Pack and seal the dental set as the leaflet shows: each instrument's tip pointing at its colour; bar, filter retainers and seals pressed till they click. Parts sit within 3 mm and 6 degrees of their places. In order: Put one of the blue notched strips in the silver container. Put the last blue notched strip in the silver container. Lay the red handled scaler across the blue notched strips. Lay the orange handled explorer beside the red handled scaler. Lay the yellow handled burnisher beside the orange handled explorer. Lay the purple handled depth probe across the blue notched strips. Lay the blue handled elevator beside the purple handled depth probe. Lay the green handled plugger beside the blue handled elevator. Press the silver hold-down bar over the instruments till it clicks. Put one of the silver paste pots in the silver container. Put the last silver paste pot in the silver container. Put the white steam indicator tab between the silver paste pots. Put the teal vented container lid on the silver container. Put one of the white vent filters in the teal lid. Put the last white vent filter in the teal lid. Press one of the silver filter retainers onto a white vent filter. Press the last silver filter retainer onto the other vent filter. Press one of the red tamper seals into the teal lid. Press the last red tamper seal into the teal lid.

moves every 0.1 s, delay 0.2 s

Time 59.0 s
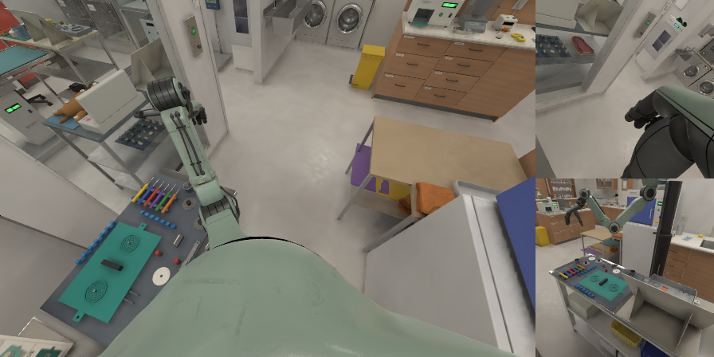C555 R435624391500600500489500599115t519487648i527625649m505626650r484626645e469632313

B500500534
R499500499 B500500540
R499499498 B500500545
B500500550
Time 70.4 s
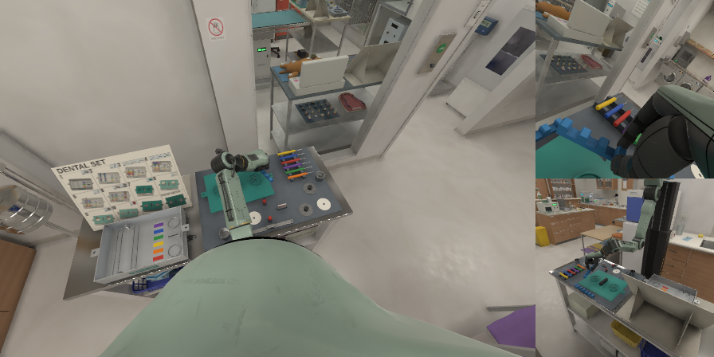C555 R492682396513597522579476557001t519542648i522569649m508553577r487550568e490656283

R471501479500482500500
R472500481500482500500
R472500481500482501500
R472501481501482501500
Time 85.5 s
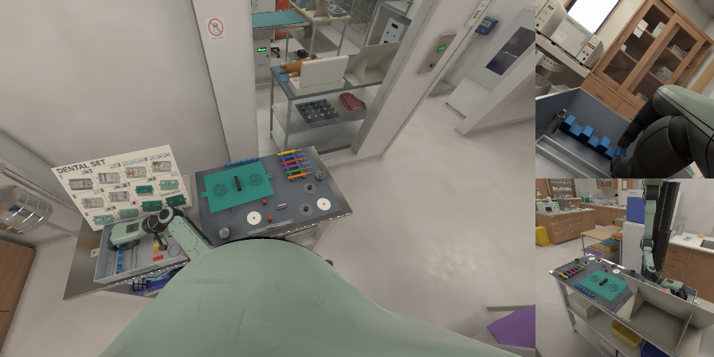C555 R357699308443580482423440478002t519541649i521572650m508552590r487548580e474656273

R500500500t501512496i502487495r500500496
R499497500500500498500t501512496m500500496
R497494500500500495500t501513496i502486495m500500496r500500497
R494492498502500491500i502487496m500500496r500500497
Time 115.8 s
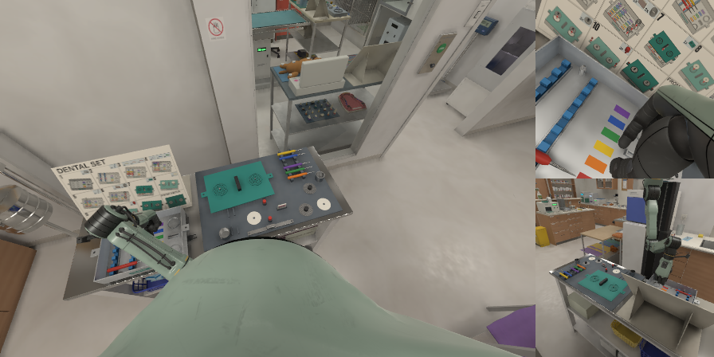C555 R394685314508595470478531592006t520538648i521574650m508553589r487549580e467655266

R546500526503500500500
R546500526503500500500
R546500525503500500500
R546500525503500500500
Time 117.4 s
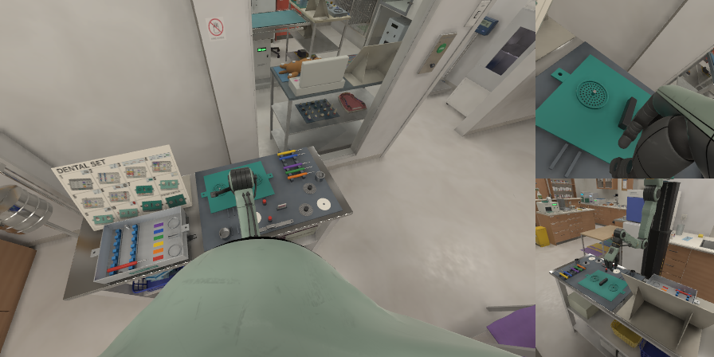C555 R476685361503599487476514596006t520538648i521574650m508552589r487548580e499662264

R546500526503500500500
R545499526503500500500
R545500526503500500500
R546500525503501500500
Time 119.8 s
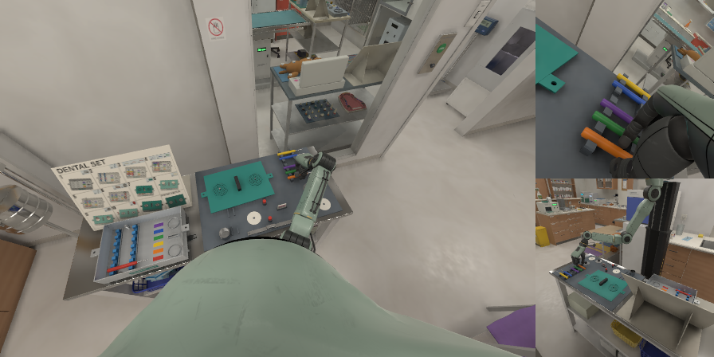C555 R544700400499600500476500597006t519538648i521574650m508552589r487549580e523650293

hold
R500500500
Rt500503500i500497500
Rt500504500i500495500
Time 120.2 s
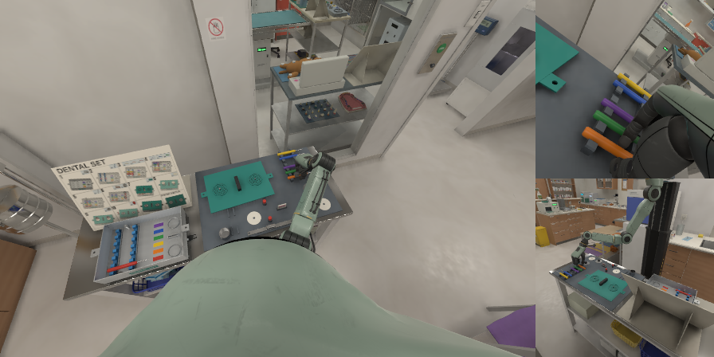C555 R544699399500600500476500597006t519538648i521574650m508552589r487548580e523650293

Rt500504500
Rt500501499i500498499
R500500500t500503499i501495498m500500498r500500498
Rt501507498i502492497m500500496r500500496
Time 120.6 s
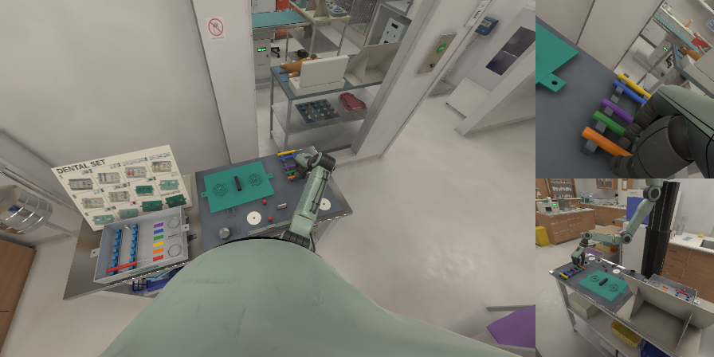C555 R544700400500600500476500597001t520541649i521572651m508552589r487549580e523650293

R500494500t501508498i502491497
R500483500m500500496r500500496
R494473497m500500496r500500497
R484467491m500500496r500500497
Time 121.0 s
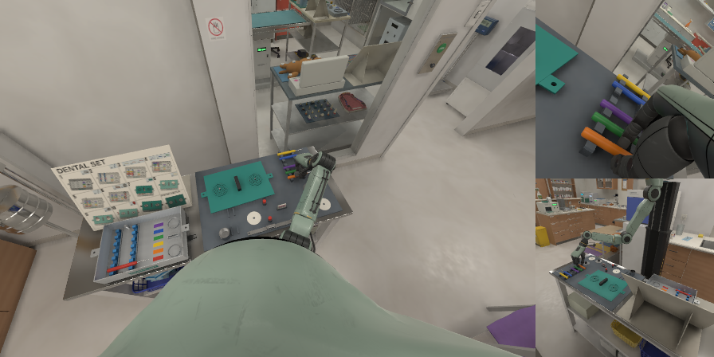C555 R544698400500600500476500597000t520542648i522571650m508553586r487549576e523650293

R471471484499500499500t501508498m500500496r500501497
R459482479497500499500m500500496r500501497
R453492476
R452498475497500500500m500500497r500501497
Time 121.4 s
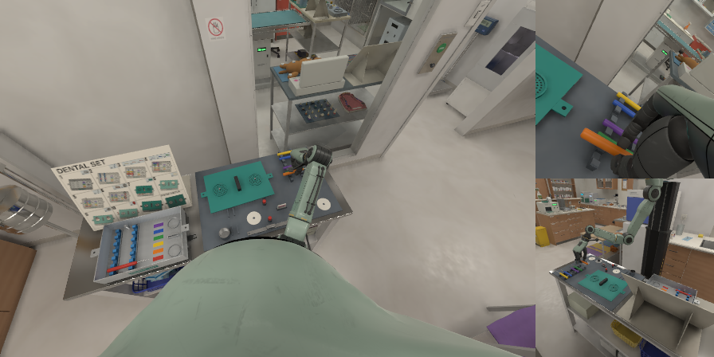C555 R535685395501600500476500597000t520542648i522570650m508553581r487549572e519652290

R452501475496500500500m500501497r500501497
R451501475496499500500
R451500475497499500500m500501498r500501498
R452500475497500500500
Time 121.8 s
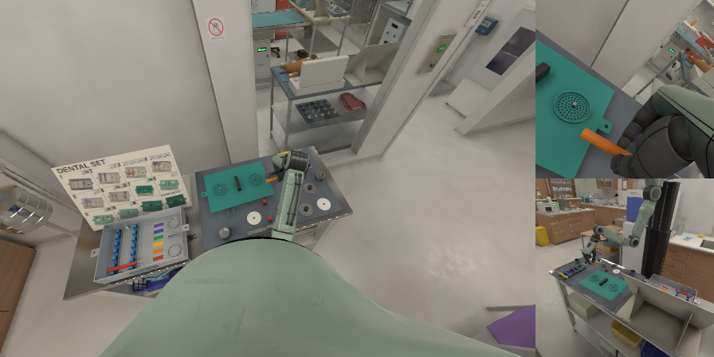C555 R514684383502600496476505597000t520543648i522571650m508553577r487550568e510657281

R452501475497500500500
R452501475496500499500
R452500475496500499500
R452500476497500500500
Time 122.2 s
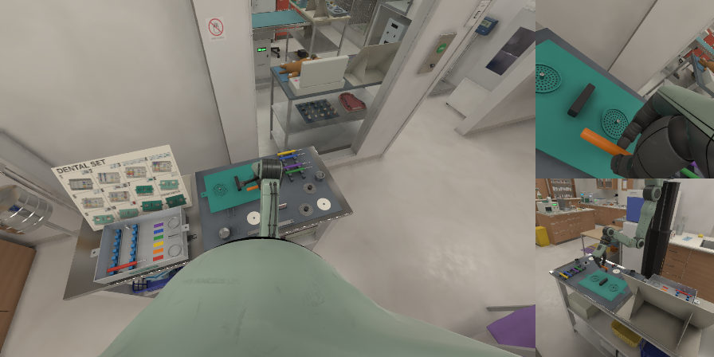C555 R493684372503600492476509597001t520543648i522571650m508554576r487551567e503660272

R453501476497499500500
R453500475496499500500
R453500475496500500500
R452500475496500500500
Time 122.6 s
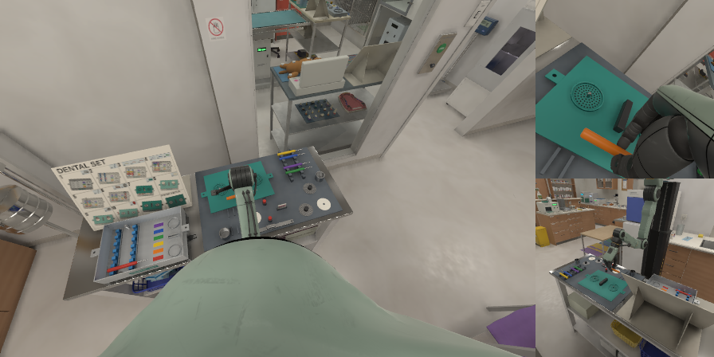C555 R471684361505599487476513596001t520543648i522571650m508554576r487551567e499662266

R452500476497500500500
R453500476497500500500
R453500475496500500500
R452500475496500500500
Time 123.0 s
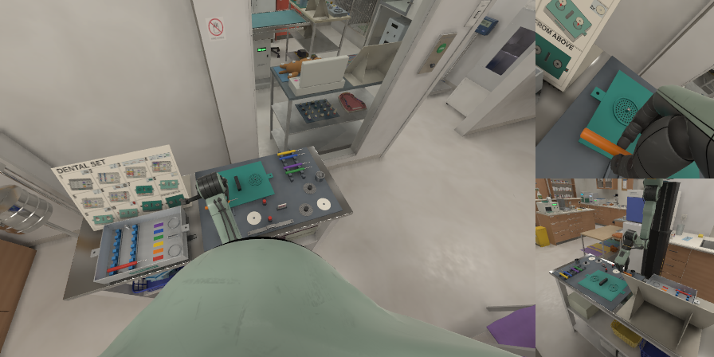C555 R450684349506598483477518596001t520543648i522571650m508554576r487551567e494662264

R452500476497500499500
R452500476497500499500
R452500475496499500500
R453499475496499500500
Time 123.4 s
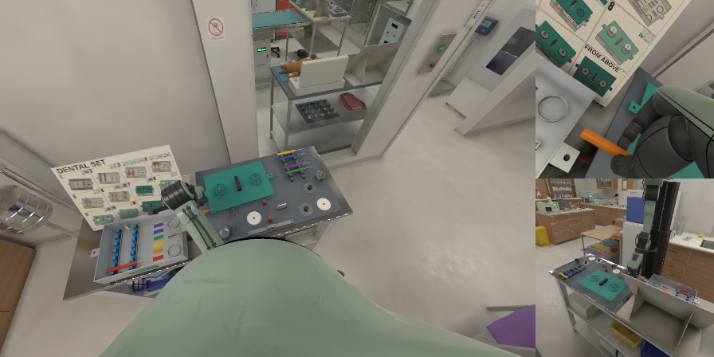C555 R429684338508597478477523595001t520543648i522571650m508554576r487551567e487661265

R453499476497500500500
R452500476497500500500
R453500475497500500500
R453499475497500500500
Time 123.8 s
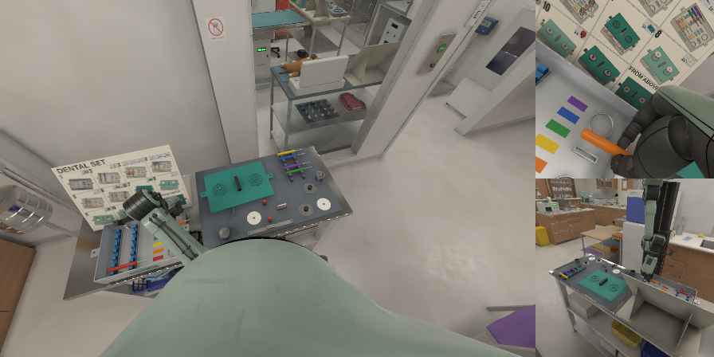C555 R407684327509596474477528593001t520543648i522571650m508554576r487551567e477658267

R453500476497500500500
R452500476
R453501475498500501500t502508497i500492498
R454503474498500501500
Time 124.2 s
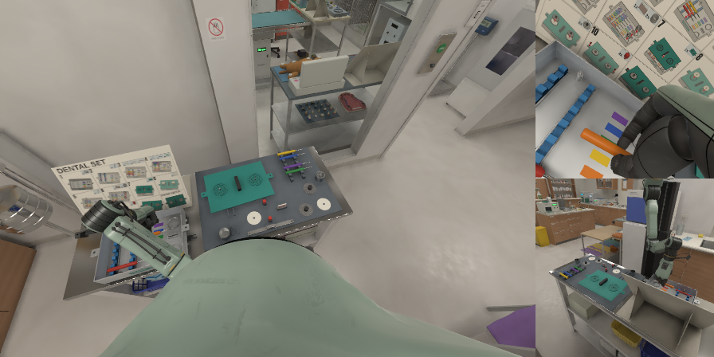C555 R386684315510595470478532592001t520543648i522571650m508554576r487551567e464653268

R460509475
R471518477
R484523482
R495522489
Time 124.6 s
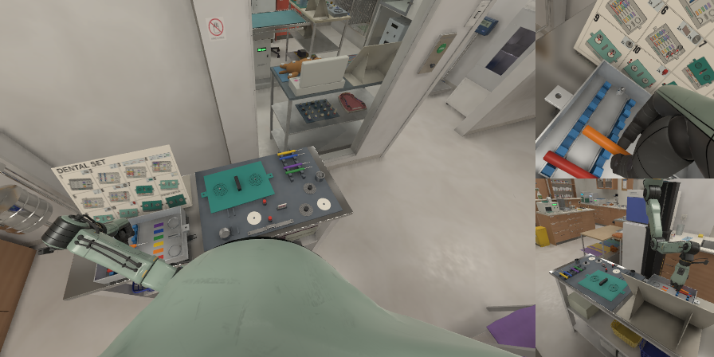C555 R367687304510594468478534591000t521543648i521571650m508554575r487551567e451647267

R501516494
R502507498
R501502500499500500500
hold
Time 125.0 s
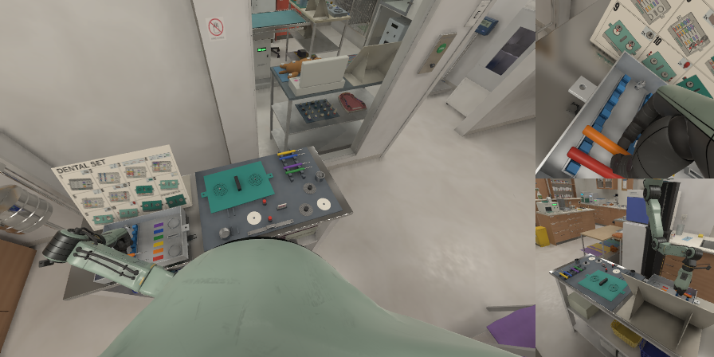C555 R364695299510594468477533591000t521543647i521571650m508554575r487551567e450647264

R501500501500500500500
hold
hold
R499502500500498500500
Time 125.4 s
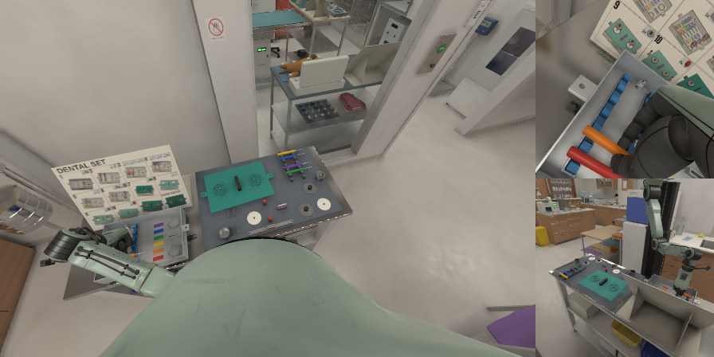C555 R365696299510594467477534591000t521543647i521571650m508554575r487551567e450647264

R499505500500497500500
R499506500500498500500
R500505500t500507498
R500505500
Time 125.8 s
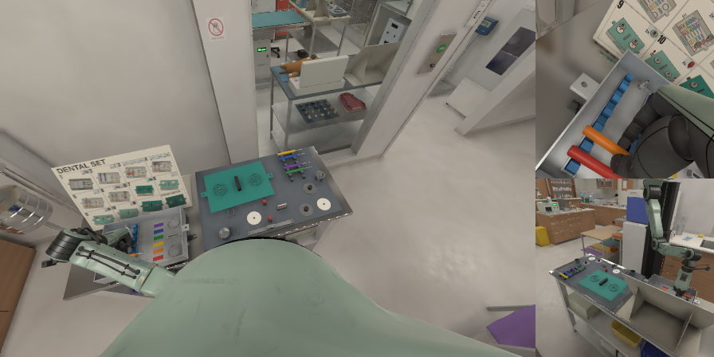C555 R365697299511594468475534591000t521543647i521571650m508554575r487551567e450647264

R500505500
hold
hold
hold
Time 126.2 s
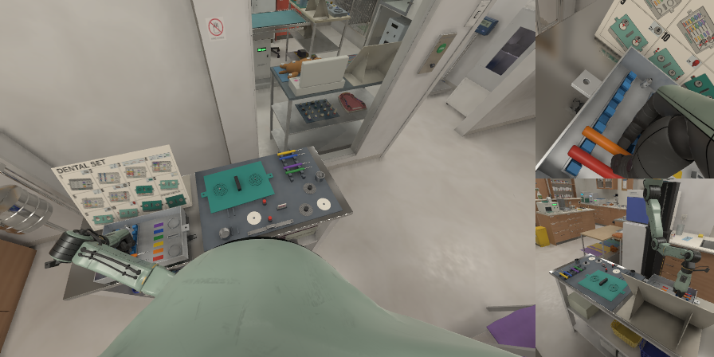C555 R364699299511594468475534591000t520543648i521571650m508554575r487551567e451647264

Rt500504499i501495499
Rt500501500i500500501
Rt500499500i500501500
hold
Rt500499500i500500499
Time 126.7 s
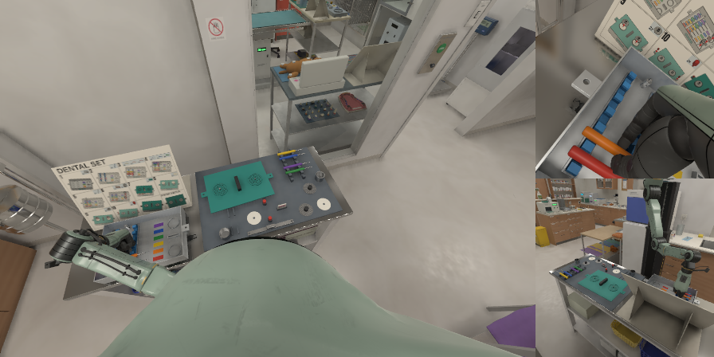C555 R364699299511594468475534591001t520542648i521572651m508554575r487551567e451648264

hold
hold
R500498501
R500492503
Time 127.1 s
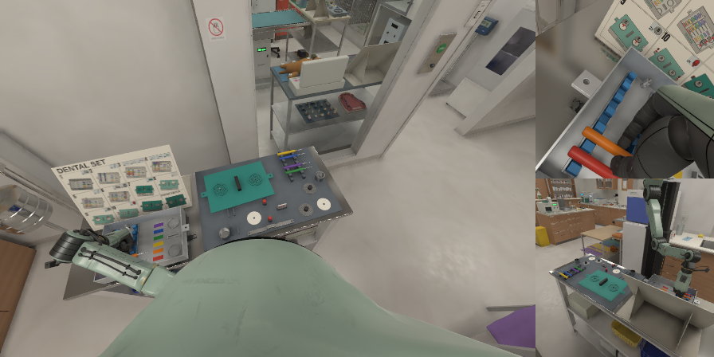C555 R364699299511594468475534591003t520541648i521573650m508554576r487551567e451648264

R499483505
R502476511t500499500i500501500m500499506r500498505
R508471520t500498501m500499505r500497508
R520475527501500500500t500497501m500499509r500497508
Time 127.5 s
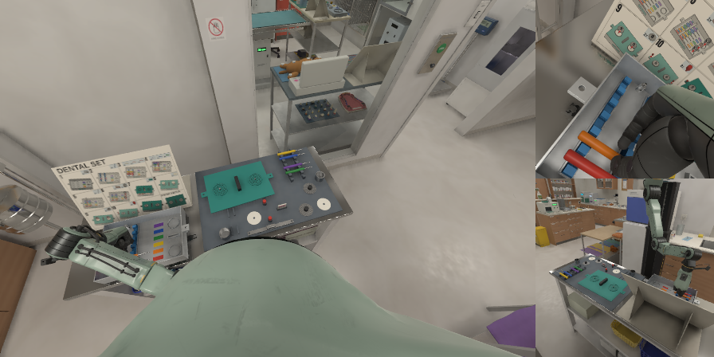C555 R364694301511594468475534591003t520541648i521573650m508554576r487551567e450647265

R531485531502500500500m500500505r500499507
R539493533502500499500i500501500m500501505r500500505
R541498533502500499500m500500503
R541500533502500499500m500500503r500500502
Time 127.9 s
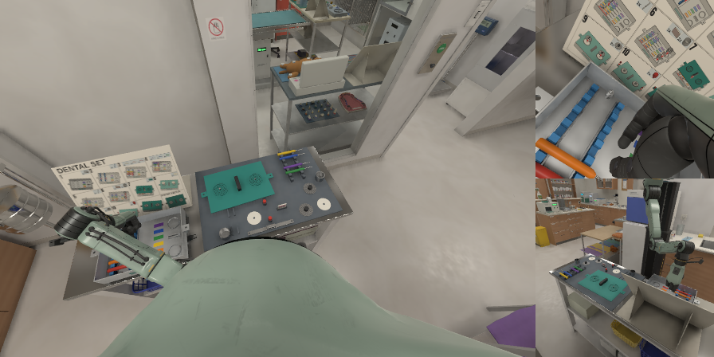C555 R375685313510595470475532591005t520539649i521574650m508553584r487548577e453648269

R541500532503500499500
R541500532503500499500m500500502
R541500532503500499500m500500502
R541500532503500500500
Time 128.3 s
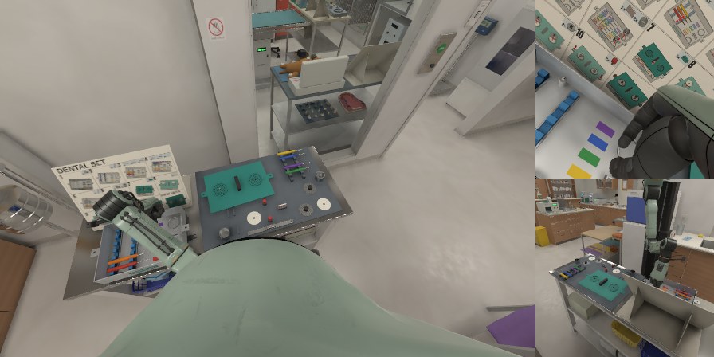C555 R393685328511596473475529592006t520538649i521575650m508553588r487548579e464652272

R541500532503500500500
R541500532503500499500
R541501532503500499500
R541500532503500499500
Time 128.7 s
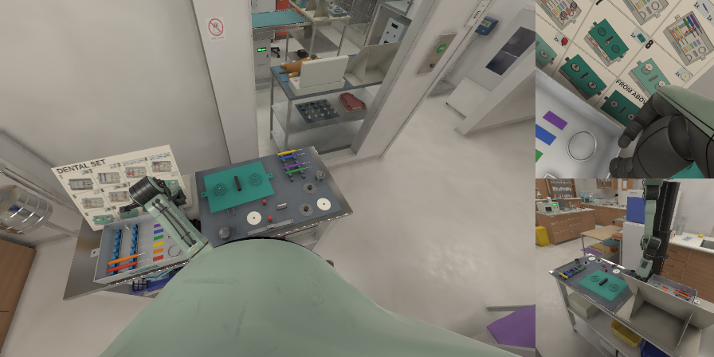C555 R411685343511597477475525593006t520538649i521575650m508553589r487548579e473655274

R541500532503500499500
R541500532504500499500
R541500532504500499500
R540500532503500500500
